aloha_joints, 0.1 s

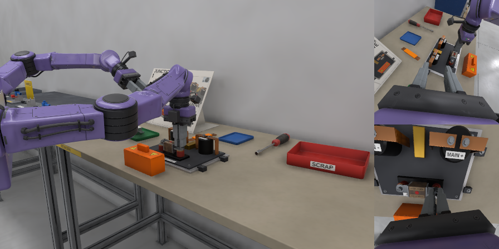R joints 89 12 102 56 -55 -123 -127, 619 -69 70, 0 0 -100, 55 -83 0, 9. L joints 130 61 55 98 129 49 -54, 597 195 206, 44 -69 -58, -84 -54 1, 40. Torso joints 676. Base. Camera 187 -936 381, 45 86 -25, 88 -47 -2
[2.275, 1.059, 0.959, 1.707, 2.247, 0.856, -0.949, 0.42, 1.547, 0.203, 1.780, 0.978, -0.962, -2.145, -2.223, 0.10, 0.676, 0.000, 0.000, 0.000]

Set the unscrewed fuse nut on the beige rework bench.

[2.274, 1.058, 0.959, 1.707, 2.247, 0.857, -0.949, 0.42, 1.553, 0.202, 1.779, 0.976, -0.955, -2.149, -2.218, 0.00, 0.676, 0.000, 0.000, 0.001]
